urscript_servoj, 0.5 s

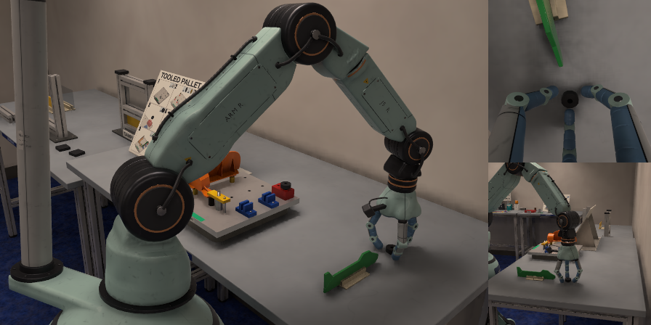R joints 41 36 95 9 43 -72, 379 -351 17, 0 0 -100, 91 42 0, 41, tips 0 -29 147, 25 14 147, -25 14 146. Torso joints 255. Base. Camera -623 -450 612, 84 39 -38, 43 -90 1
servoj([0.7178, 0.6241, 1.6646, 0.1514, 0.7470, -1.2527])
rq_move(181)
set_thumb([0.000, -0.029, 0.147])
set_index([0.025, 0.014, 0.147])
set_middle([-0.025, 0.014, 0.146])
set_torso([0.255])
set_base([0.000, 0.000, 0.0000])

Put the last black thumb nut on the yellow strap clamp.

servoj([0.7177, 0.6266, 1.6665, 0.1520, 0.7416, -1.2531])
rq_move(198)
set_thumb([0.000, -0.024, 0.147])
set_index([0.021, 0.011, 0.147])
set_middle([-0.021, 0.012, 0.146])
